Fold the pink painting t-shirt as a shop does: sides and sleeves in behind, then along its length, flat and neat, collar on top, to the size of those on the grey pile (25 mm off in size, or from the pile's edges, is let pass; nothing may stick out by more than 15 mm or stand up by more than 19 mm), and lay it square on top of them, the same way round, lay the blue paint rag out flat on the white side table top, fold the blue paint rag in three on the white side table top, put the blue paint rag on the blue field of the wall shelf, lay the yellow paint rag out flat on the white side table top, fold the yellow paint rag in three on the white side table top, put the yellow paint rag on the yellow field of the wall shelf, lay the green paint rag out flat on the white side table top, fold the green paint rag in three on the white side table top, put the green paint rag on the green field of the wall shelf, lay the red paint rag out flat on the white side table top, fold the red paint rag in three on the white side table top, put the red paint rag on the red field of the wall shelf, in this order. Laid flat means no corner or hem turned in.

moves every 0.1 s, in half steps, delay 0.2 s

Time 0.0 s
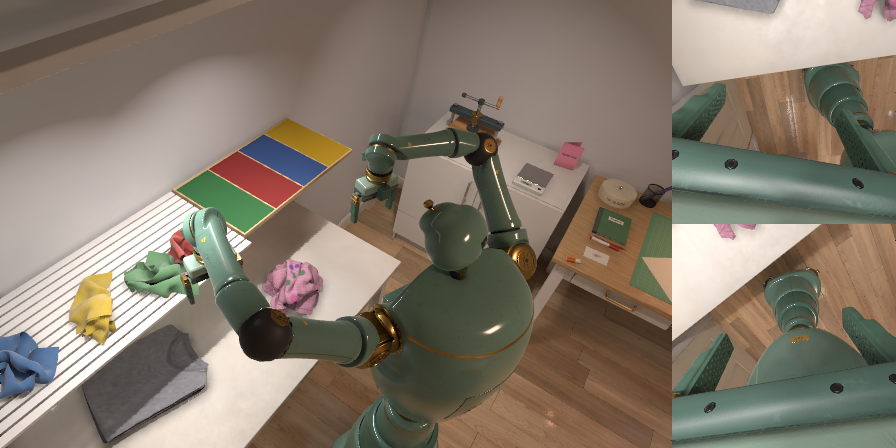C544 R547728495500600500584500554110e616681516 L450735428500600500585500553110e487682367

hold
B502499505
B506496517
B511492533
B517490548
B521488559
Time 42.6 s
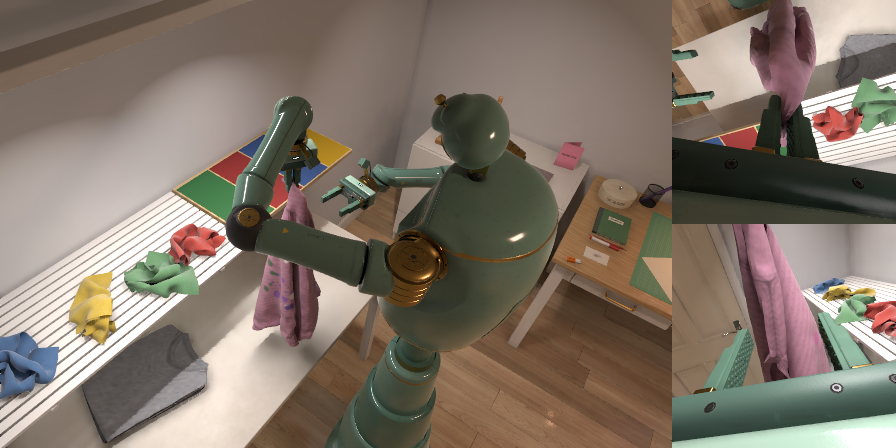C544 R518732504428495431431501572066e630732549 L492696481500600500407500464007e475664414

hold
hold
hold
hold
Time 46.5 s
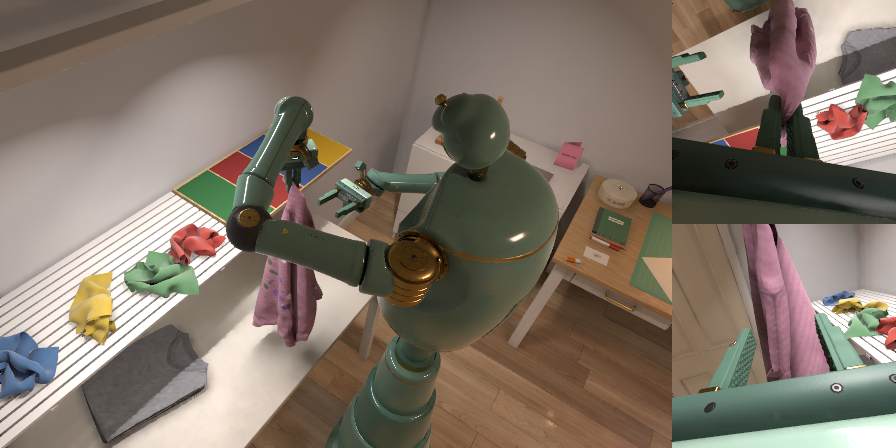C544 R514728498433486427426500567055e622736544 L492696481500600500405500467007e475664414

R475480459494492506500e458524467
R475486464
R475490468
R478494469
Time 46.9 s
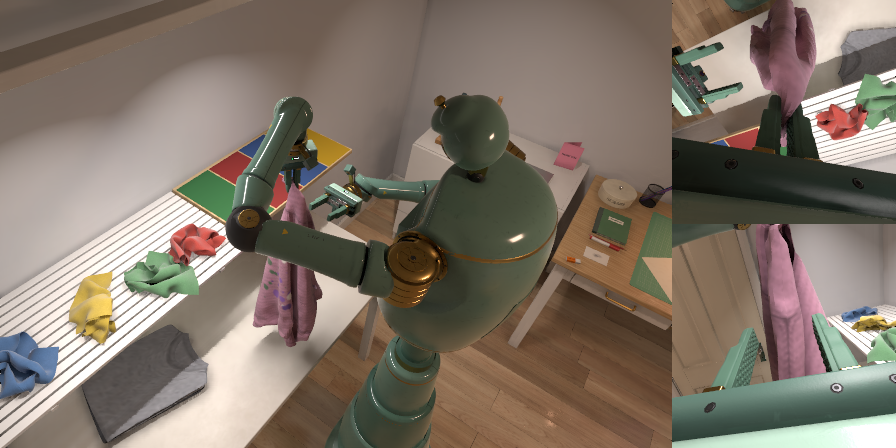C544 R509724489439479423422500562055e615740539 L492696481500600500405500468007e475664414

R478494469
R479494471
R482496476
R486498485
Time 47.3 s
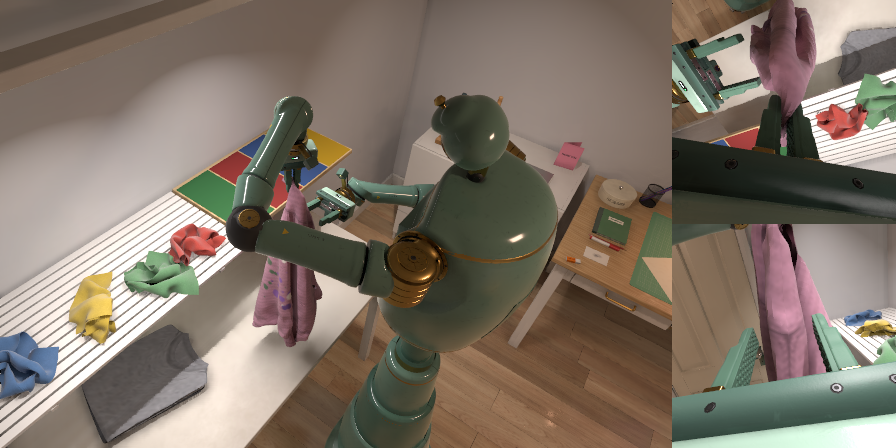C544 R504722482439479423422500562055e608741535 L492696481500600500405500468007e475664414

hold
R501500497
hold
hold
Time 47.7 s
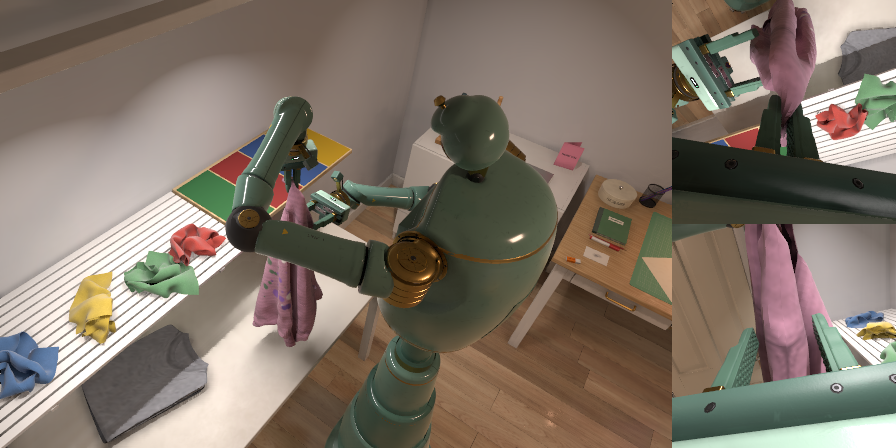C544 R500722479439479423422500562055e605741534 L492696481500600500405500468007e475664414

R500498500500500500482
hold
hold
hold
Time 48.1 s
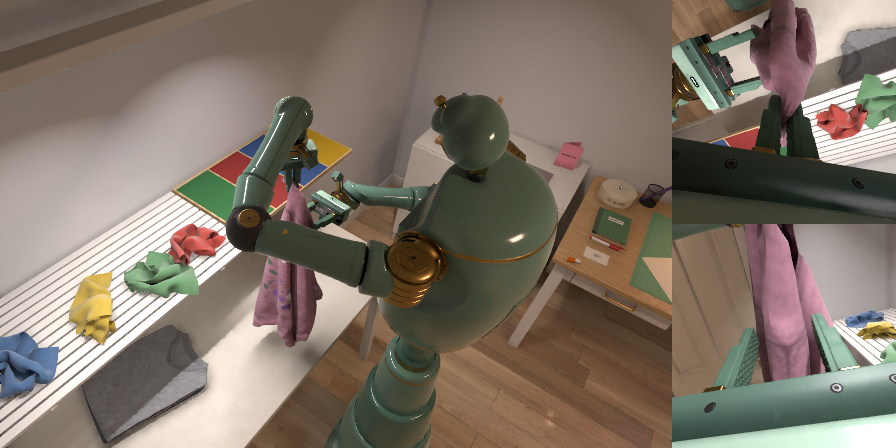C544 R500722479439479423422500562037e605741534 L492696481500600500405500467007e475664414

hold
hold
R502500499
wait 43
R502498499500500500490
R502498499500500500490
R500500500500500500490
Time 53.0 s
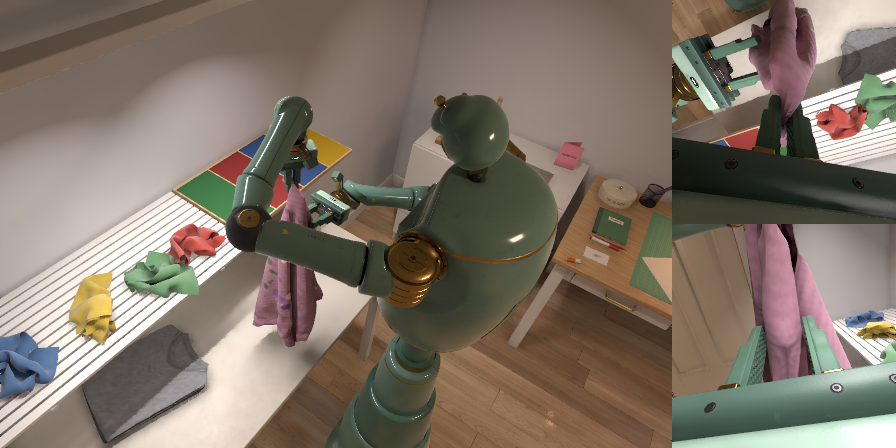C544 R500722479439479423422500562035e605741534 L492696481500600500405500467007e475664414

R500500500500500500490
hold
hold
R502500499500500500492
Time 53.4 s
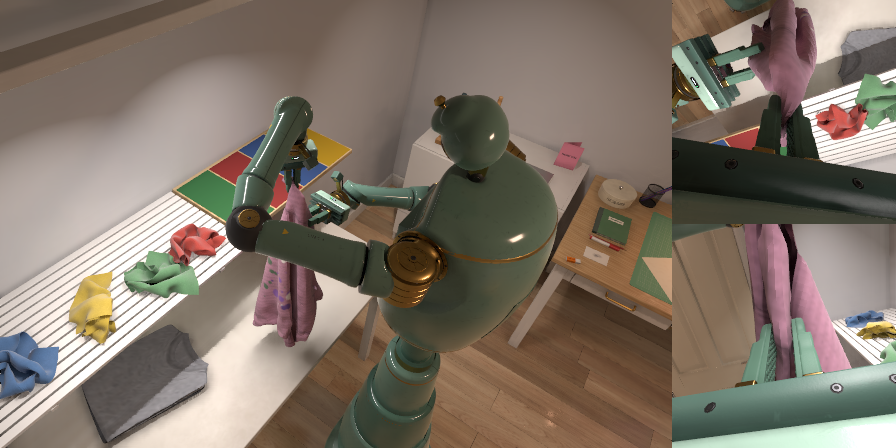C544 R500722479439479423422500562017e605741534 L492696481500600500405500467007e475664414

R502500499500500500492
R502498499500500500495
hold
hold
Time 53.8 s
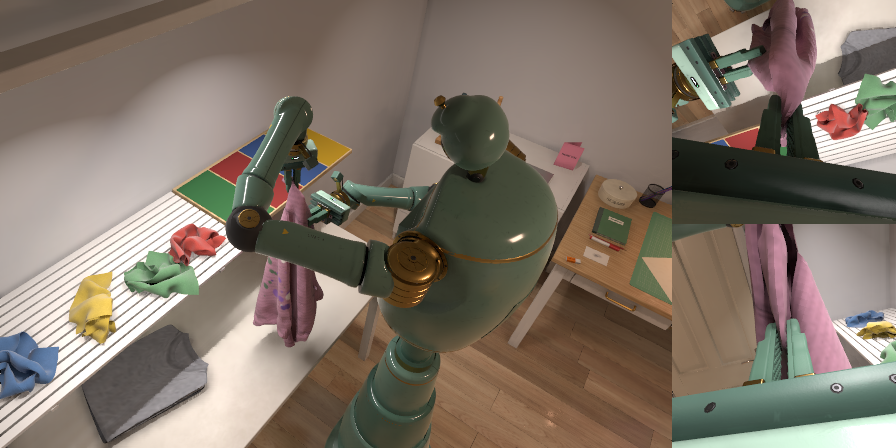C544 R500722479439479423422500562002e605741534 L492696481500600500405500467007e475664414

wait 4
R501494502503500498500 L501498497500494500500
R503488505507500496500 L500498496500486500500
R504482507512500493500 L500498493500478500500
R505476508514500489500 L499498491500470500500
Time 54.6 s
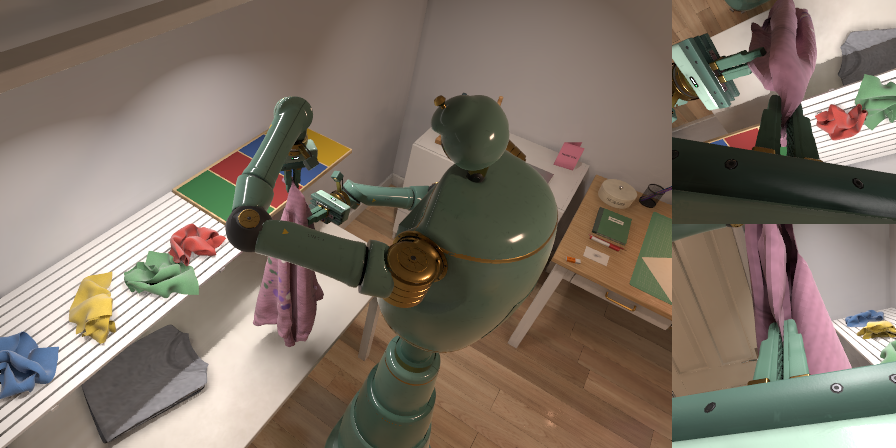C544 R500721479439480423422500562002e605741535 L492696481500600500406500466007e475664414

R506474510516500488500 L499498491500468500500
R508474509516500488500 L498498489500468500500
R508474509518500487500 L498498489499466498500
R506474510518498487500 L498498489497466499500
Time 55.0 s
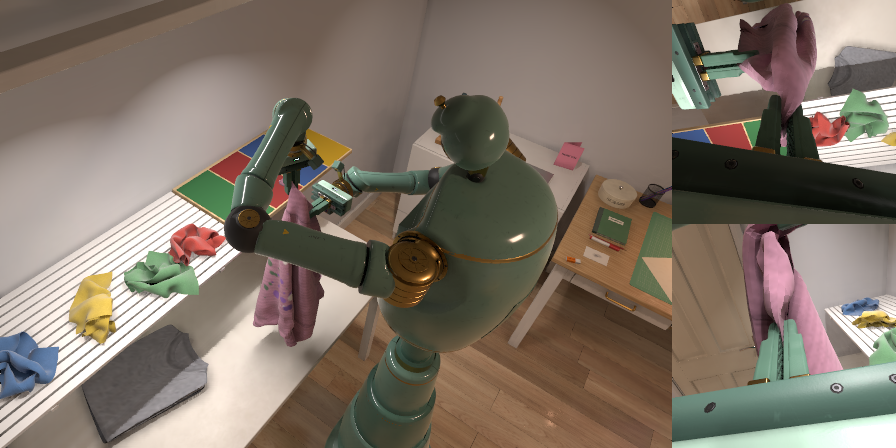C544 R502716481438495422422500562002e603729549 L491696479500600500417500445007e475661410

R507474512516498488500e486424553 L499496491498468501500
R507474512516500488500 L501498490500468500500
R509472511516500488500 L500498488500466500500
R509474511516500488500 L500500488500466500500
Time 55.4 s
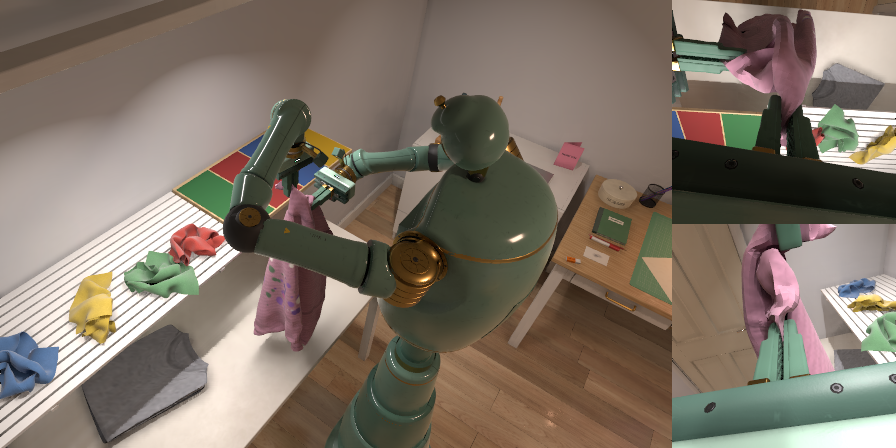C544 R503711484438510422422500562002e600713561 L490696477500600500433500426007e476658408

R507474512518500487500 L500500488500468500500
R507474512518500487500 L500498488500466500500
R509474511516498488500 L498498489500466500500
R509474511516498488500 L499498491500468500500
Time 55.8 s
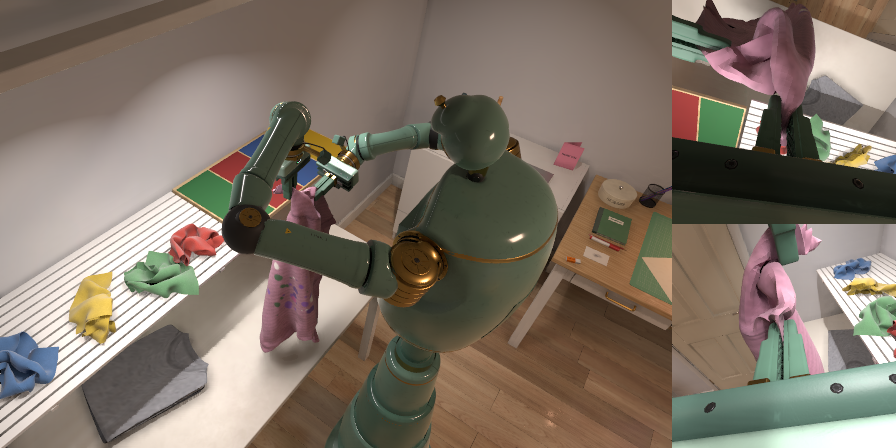C544 R504706486439524424422499562002e599702566 L490696475500600500452500413007e476656405

R509474511518500487500 L499498491500468500500
R507474512516500488500 L499498491500468500500
R505480508513500490500 L499498491498474501500
R505486504507500493500 L500498493500482500500
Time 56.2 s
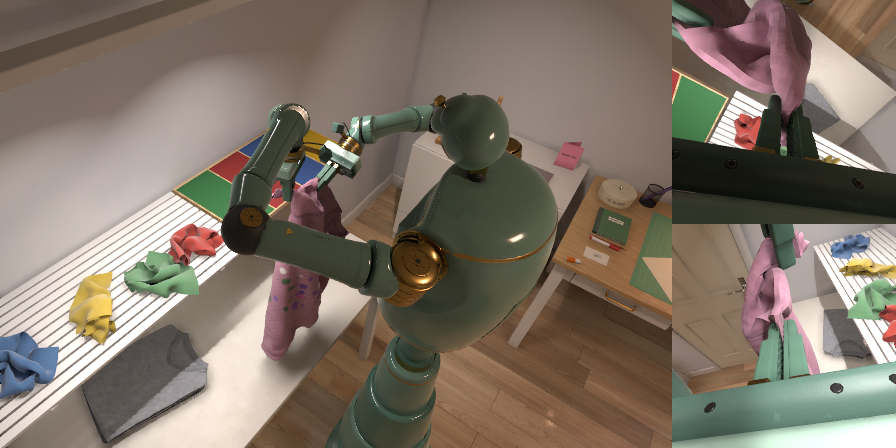C544 R506701489443539428422499562002e597689569 L490696473500600500475500403007e476653402

R504492502 L502498496500492500500
R503496501502500499500 L502500499
hold
hold
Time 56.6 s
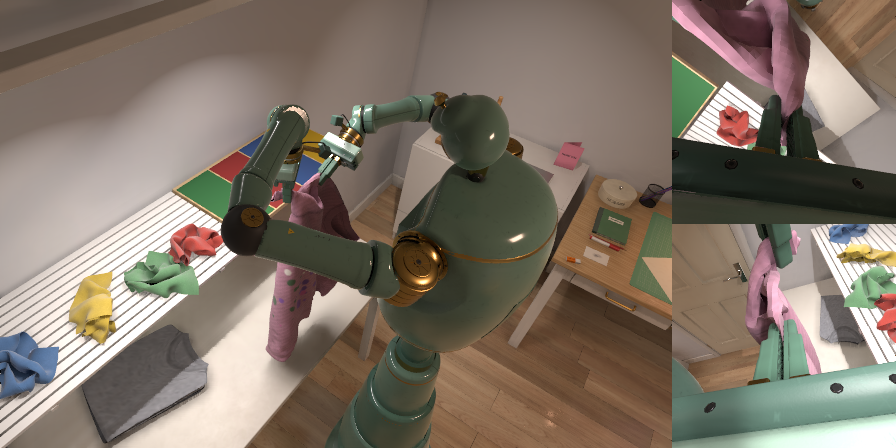C544 R507698490445546431422500562002e596683570 L489696471500600500489500401007e477652401

hold
hold
hold
L502500499500500500504
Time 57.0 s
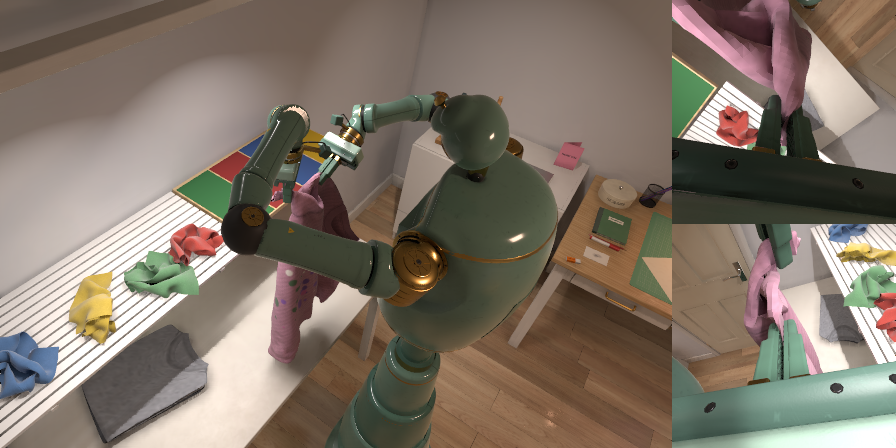C544 R507697490445547431422500562002e596683570 L489696471500600500489500401007e477652401

hold
L502498499500498500526
hold
L499498498500500500517
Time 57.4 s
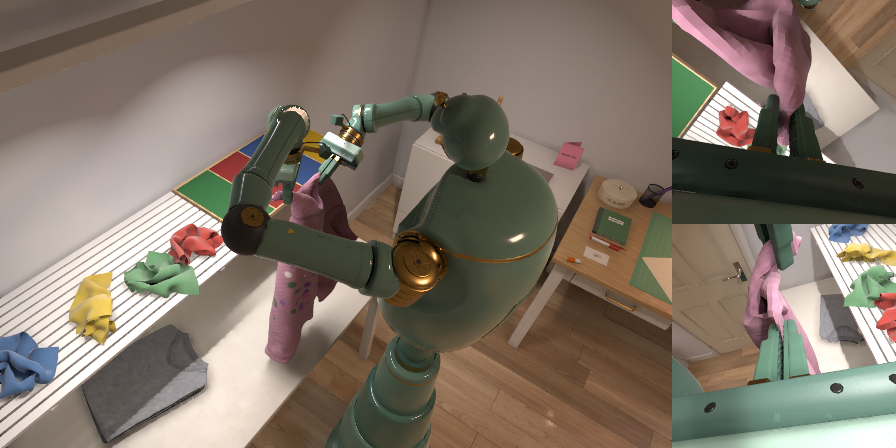C544 R507697490445547431422500562002e596683570 L489696471500600500489500401026e477652401

R501498502502500499500 L494496494
R502496503504504495500 L491494489
R505496504510508489500 L483488480
R507496507517512485500 L475480468
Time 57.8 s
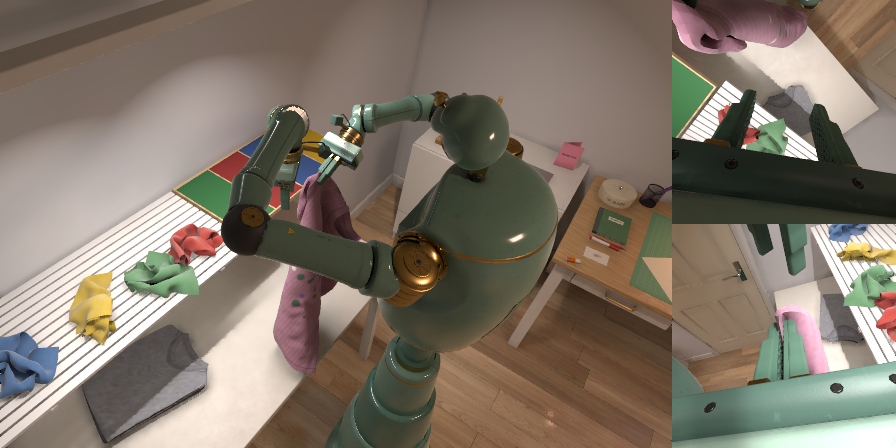C544 R507697490445548431422500562002e595683570 L489695471500600500489500401054e477652400

R505496508519516481500 L472482463502496499500
R505494508518518479500 L477490463502492496505
R505494508513520480500 L481502465503484493500
R505494508509522480500 L485512469504476491500
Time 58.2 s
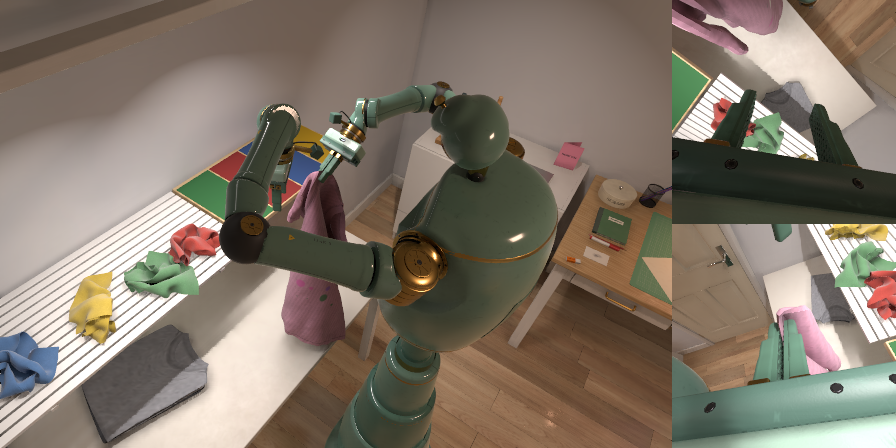C544 R508697492445560441428501569002e594673569 L484692465500600500490500400054e477651394

R505494511508524479500 L491520470505472490500
R505494511505524478500 L491522470507472489500
R506494510505524478500 L491522470507472489500
R505496508505524478500 L492522472507472489500
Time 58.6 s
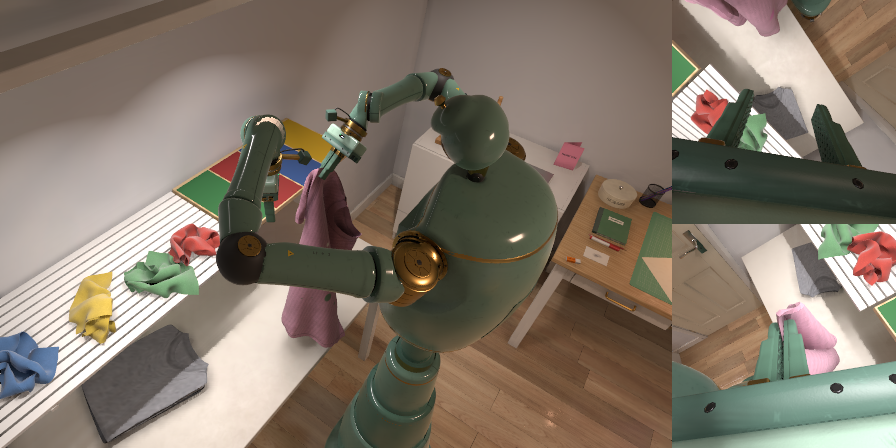C544 R509696495447572456440505580002e591662567 L480695458507600504507504400059e477655385

R505496508506524480500 L492522472507470489500
R506496510506522480500 L492522472507470489500
R505494511505522478500 L495522473507472489500
R506494510507524477500 L495522473505472490505
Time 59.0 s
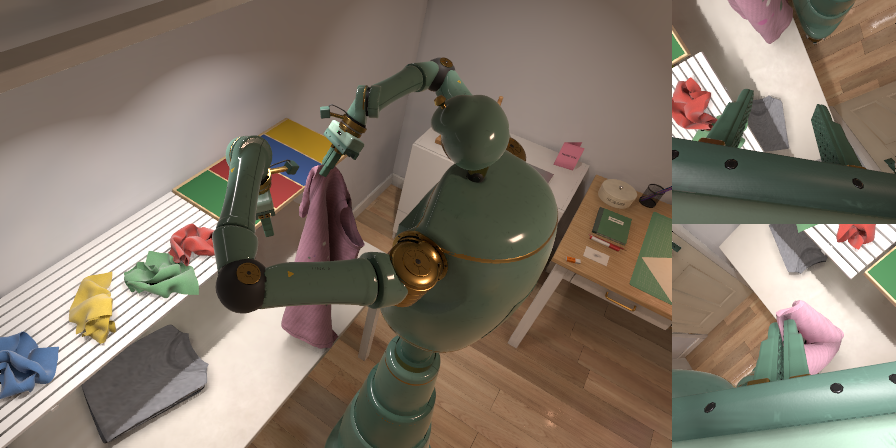C544 R510695497454583469460511591002e588651563 L478701451515598513532508406059e479661372

R506494510508524479500 L492522472504472488500
R508494509506522480500 L489520471507472489500
R508494509505524478500 L489520471507472489500
R508494509505524478500 L492520472507472489500
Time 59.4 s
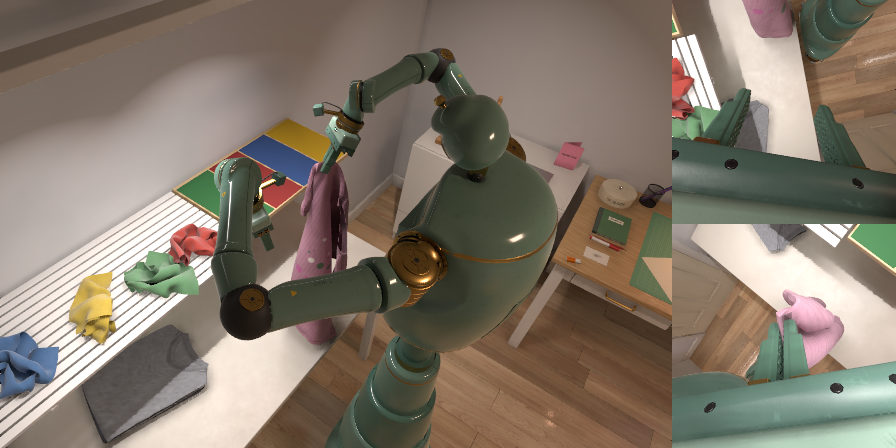C544 R511694499464591481478512597002e585642557 L476706445519596521552508415064e483666363

R508494509506522480500 L490522473507472489500
R508494509506522480500 L489520471507472489500
R508494509506524480500 L489520471507472489500
R507494507507524477500 L488522472507470489504
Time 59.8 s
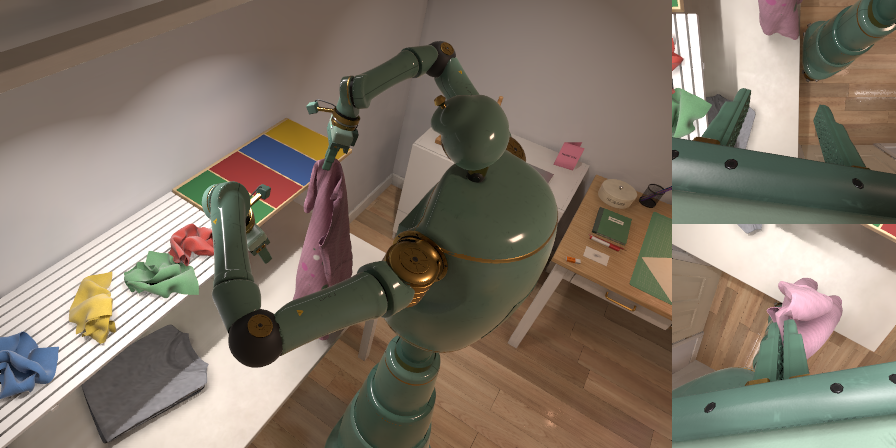C544 R513693501475596489495511599002e583637553 L474710439522593530568508427064e486669356

R507492507507524477500 L489522474505472490500
R507494507506524480500 L490520473505472490497
R507494507504518483500 L491516478505476490500
R508494505503514486500 L495510484505482492500
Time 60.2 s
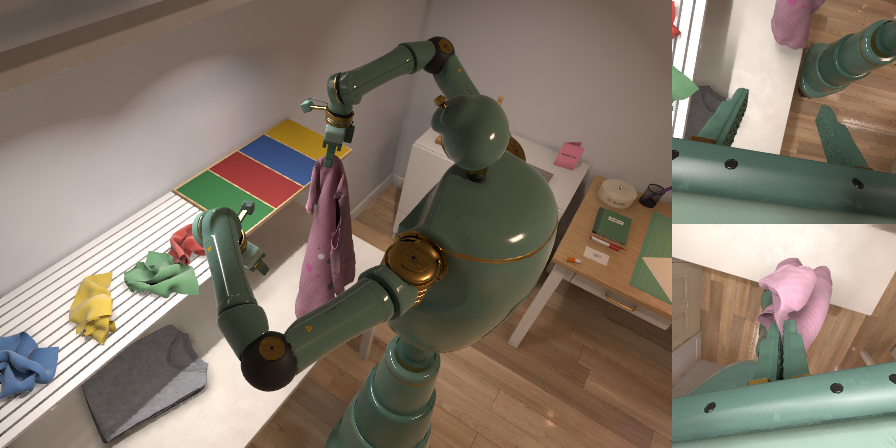C544 R514692503492600497517504598002e578630544 L471715433522589540584503446067e494673346

R505496504502508492500 L497506492502490496500
hold
hold
hold
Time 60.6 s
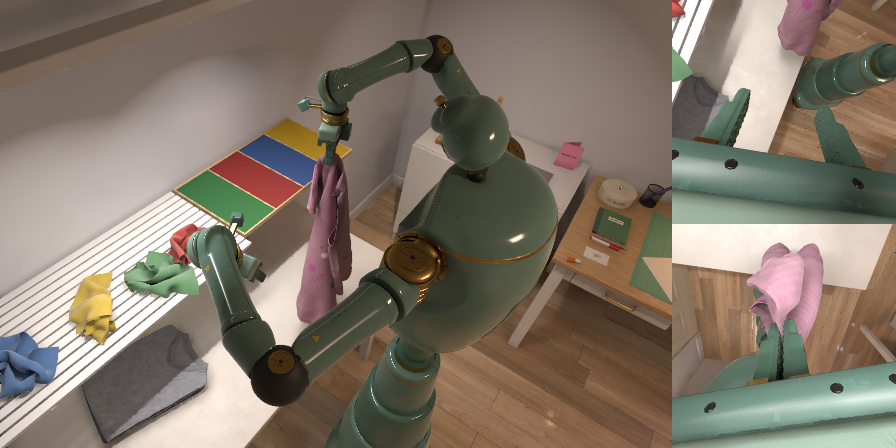C544 R515691504500600499526501597002e577629541 L470718430521587545590501456065e496674343

hold
L502498499
hold
hold
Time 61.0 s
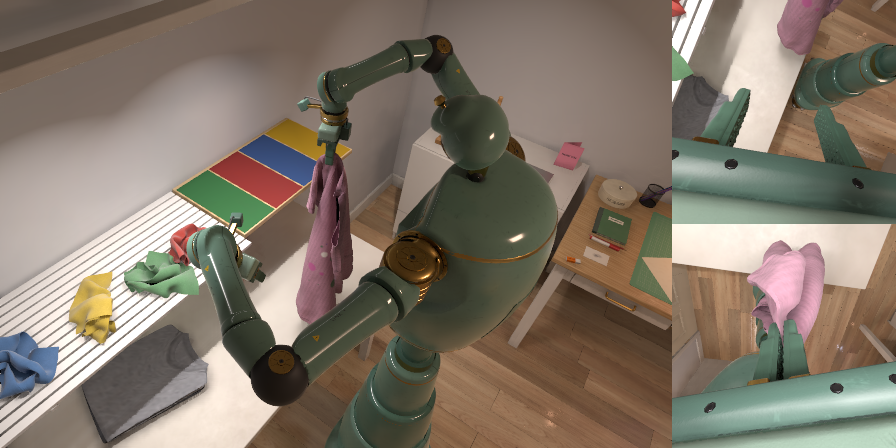C544 R515691504500600499526501597002e577629541 L470718430521587545590501456065e496674343

hold
hold
hold
hold
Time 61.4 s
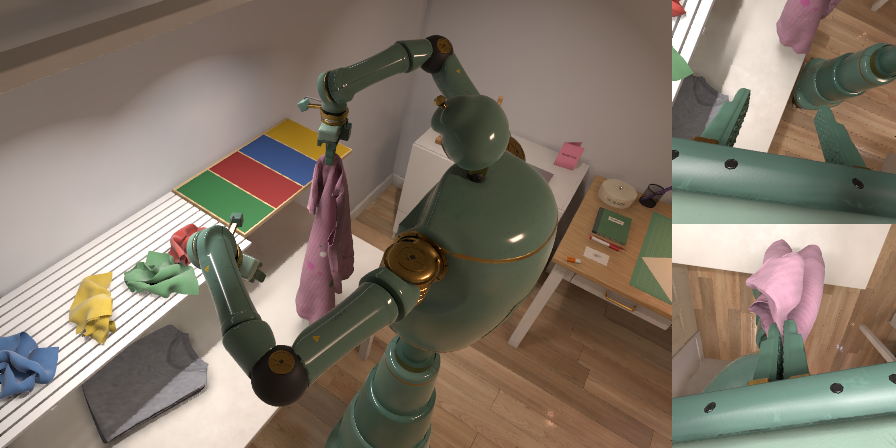C544 R515691504500600499526501597002e577629541 L470718430521587545590501456065e496674343

hold
hold
hold
hold
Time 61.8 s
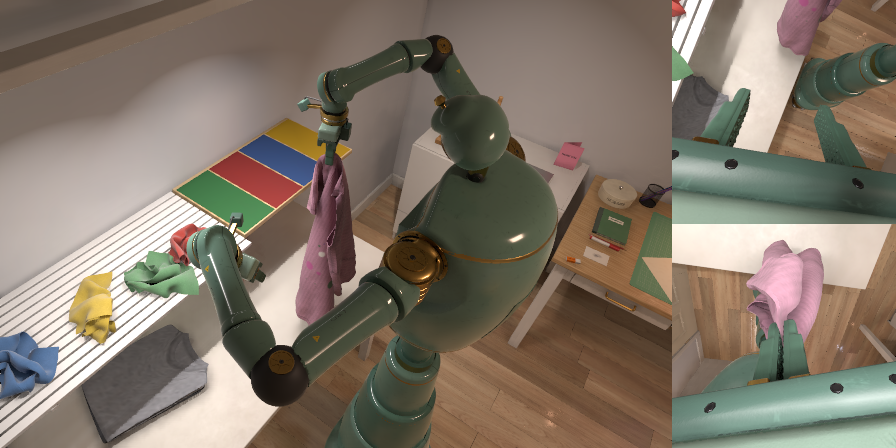C544 R515691504500600499526501597002e577629541 L470718430521587545590501456065e496674343

hold
hold
hold
hold
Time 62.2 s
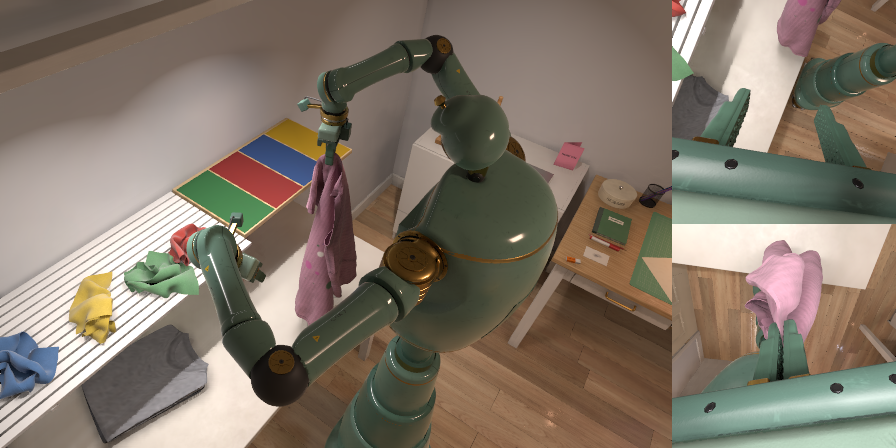C544 R515691504500600499526501597002e577629541 L470718430521587545590501456065e496674343

hold
hold
hold
hold
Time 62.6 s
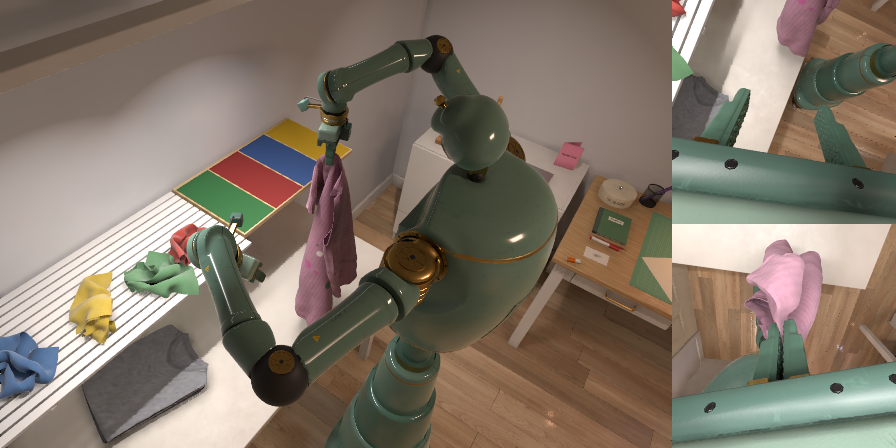C544 R515691504500600499526501597002e577629541 L470718430521587545590501456065e496674343

hold
hold
hold
hold
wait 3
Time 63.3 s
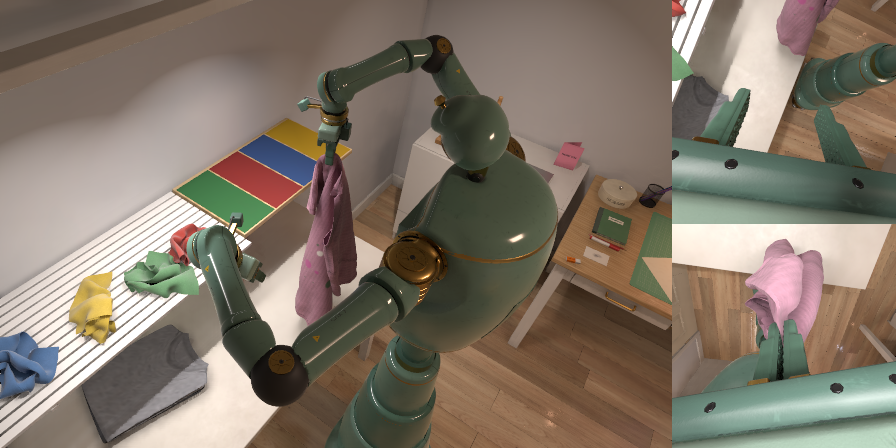C544 R515691504500600499526501597002e577629541 L470718430521587545590501456065e496674343

hold
hold
hold
hold
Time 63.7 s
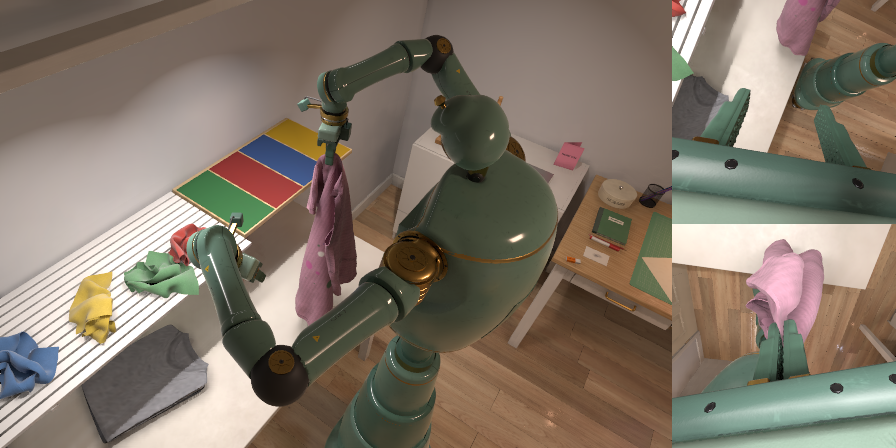C544 R515691504500600499526501597002e577629541 L470718430521587545590501456065e496674343

hold
hold
hold
hold
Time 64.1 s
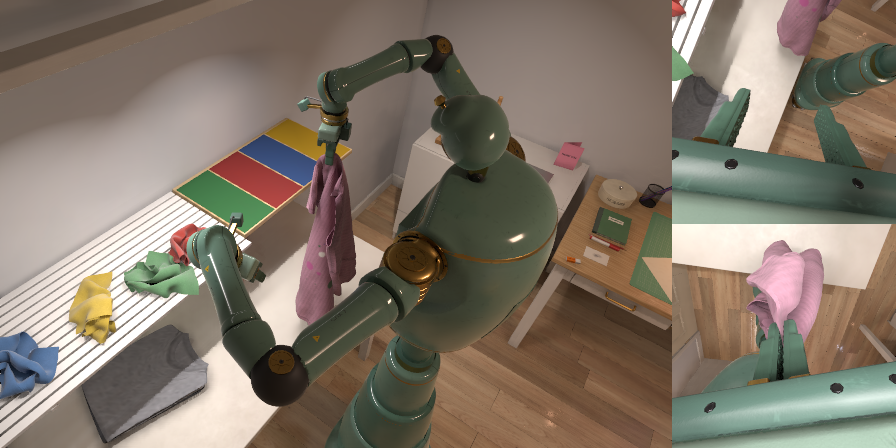C544 R515691504500600499526501597002e577629541 L470718430521587545590501456065e496674343

hold
hold
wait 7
L510514505505498497500
L518530510511496495503
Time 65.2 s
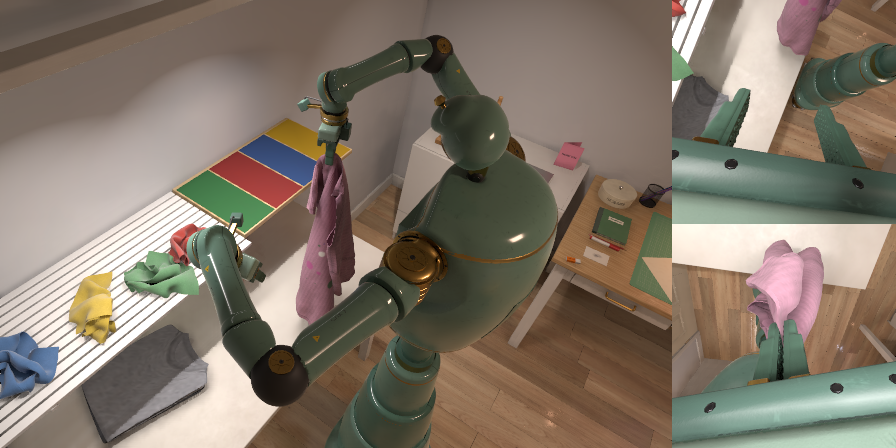C544 R515691504500600499526501597002e577629541 L470718430521587545590501456065e496674343

L528546515517494494500
L537560522524494492493
L541566524528492492500
L539564525528492492494
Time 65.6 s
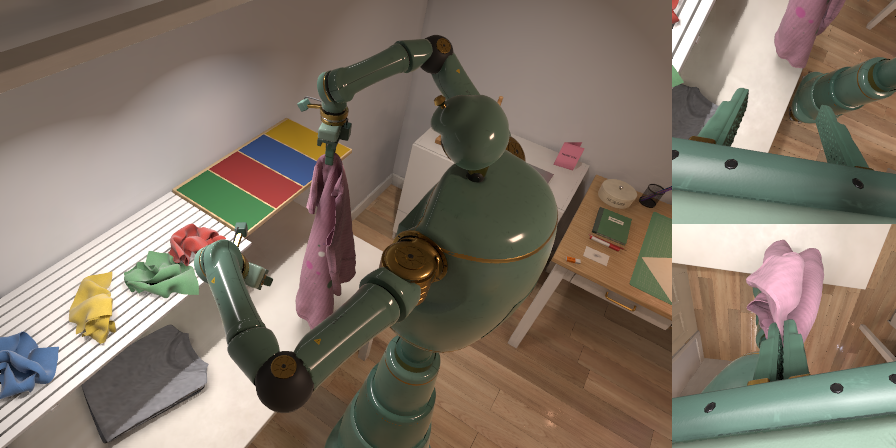C544 R515691504500600499526501597002e577629541 L474726433523581554591501459068e498675341

L539564525527492490500
L540566527527492490500
L541566524527492490500
L539564521527492490496
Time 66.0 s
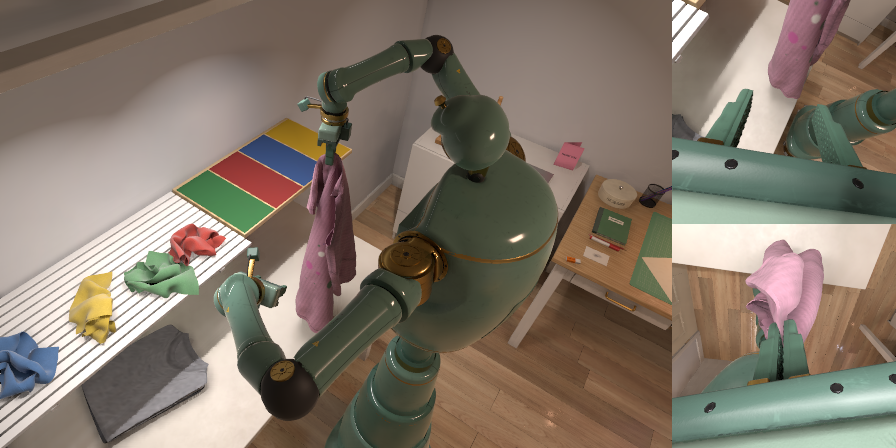C544 R515691504500600499526501597002e577629541 L483740438525566570594502465060e500677340

L526544512517492494500
L515526505510494496500
L510516505506498499500
L510514505506500499500
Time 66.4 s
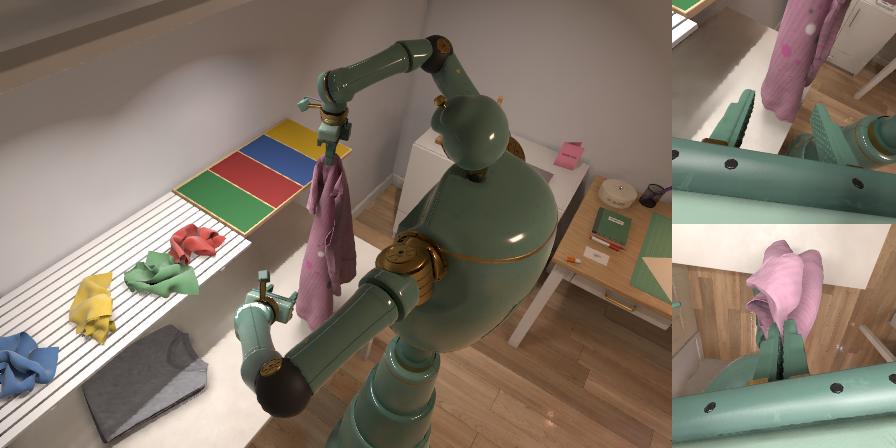C544 R515691504500600499526501597002e577629541 L489752442524553581595502470056e498681342

L510514505506498499500
L511514507506498499500
L510514505506498499500e516538492
L509516504506498499500
